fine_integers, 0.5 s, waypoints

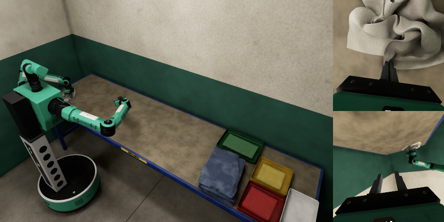R 542 -315 243, 35 88 -31, -93 37 0, 36. L 497 367 14, 0 0 -100, 88 47 0, 2. Base. Camera -587 -1639 1470, 64 44 -63, 57 -82 0
54185,-31479,24327,-11076,16304,8034,3580,49707,36717,1405,-16115,-26948,12,197,0,0,0

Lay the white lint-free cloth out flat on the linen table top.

54195,-31441,24338,-11077,16305,8032,3580,50988,34318,16034,-15373,-29897,1692,106,2,0,0
